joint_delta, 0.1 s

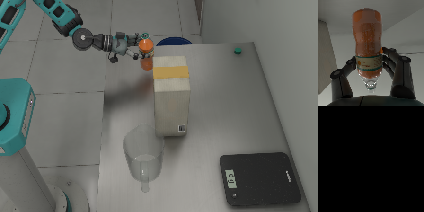R joints -37 42 122 50 -43 -40, 591 199 118, 97 3 -26, -3 100 0, 48, tips 0 -35 121, 19 27 123, 0 28 123, -19 27 123. Camera 600 -778 976, 3 63 -77, 100 -5 -1

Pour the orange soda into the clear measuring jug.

R573434547346429344485t500523494i500486497m500486497r500487497
